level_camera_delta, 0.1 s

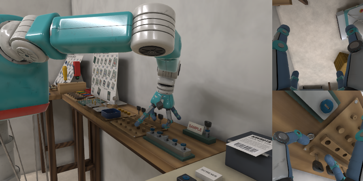R 83 266 792, -13 98 15, -50 -20 85, 44, tips 0 -29 111, 96 0 108, 0 29 111, -96 0 109. L -712 58 1272, 0 100 0, 96 0 -26, 126, tips 0 73 123, 73 0 123, 0 -73 123, -73 0 123. Base. Camera 294, 0 18 98, 100 0 0

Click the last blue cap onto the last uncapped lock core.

R501501501501498499501t500499500i500500500m500500500r500500500 L500500500t500500500i500500499 B500500500
